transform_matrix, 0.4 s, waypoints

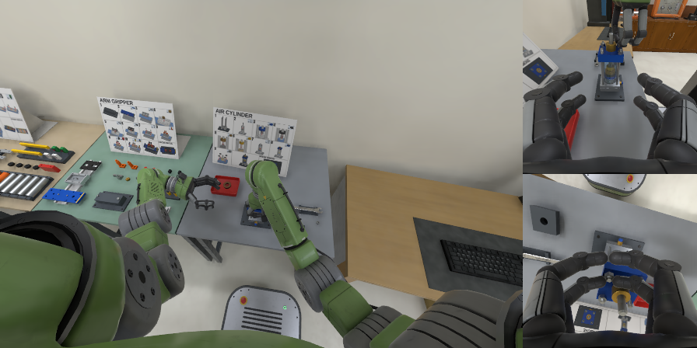R 418 55 150, 0 0 -100, -26 97 0, 1, tips 18 -10 129, 18 7 129, -18 11 130, -18 -13 130. L 461 259 160, 0 -97 -26, -100 0 0, 72, tips 18 44 147, 18 -44 147, -18 -43 147, -18 44 146. Base. Camera 106 12 839, 58 8 -81, 14 -99 0
right matrix: -0.966 -0.260 0.001 0.418 -0.260 0.966 -0.003 0.055 0.000 -0.003 -1.000 0.150; gripper: 0.001; thumb: 0.018 -0.010 0.129; index: 0.018 0.007 0.129; middle: -0.018 0.011 0.130; ring: -0.018 -0.013 0.130
left matrix: 0.000 -1.000 0.000 0.461 -0.256 0.000 -0.967 0.259 0.967 0.000 -0.256 0.160; gripper: 0.072; thumb: 0.018 0.044 0.147; index: 0.018 -0.044 0.147; middle: -0.018 -0.043 0.147; ring: -0.018 0.044 0.146
base: 0.000 0.000 0.000

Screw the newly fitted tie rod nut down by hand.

right matrix: -0.965 -0.262 0.000 0.417 -0.262 0.965 -0.003 0.055 0.001 -0.003 -1.000 0.149; gripper: 0.015; thumb: 0.018 -0.015 0.130; index: 0.018 0.016 0.130; middle: -0.018 0.016 0.130; ring: -0.018 -0.017 0.131
left matrix: 0.000 -1.000 0.000 0.461 -0.256 0.000 -0.967 0.258 0.967 0.000 -0.256 0.160; middle: -0.018 -0.044 0.147; ring: -0.018 0.044 0.147
